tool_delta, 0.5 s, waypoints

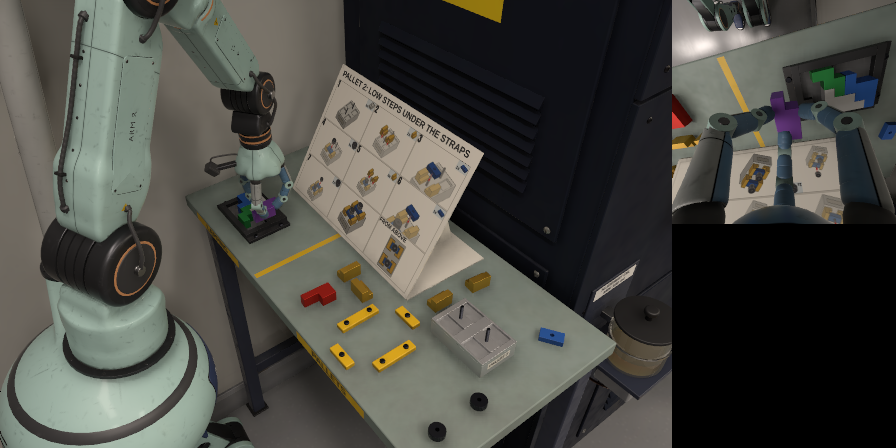R -172 733 929, 0 100 0, 15 0 99, 28, tips 0 -20 146, 23 13 147, -16 10 146. Base. Camera 1679, -3 65 76, 100 4 0

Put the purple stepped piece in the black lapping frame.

R530526523499501491485t501507497i487491495m508499497 B500500500
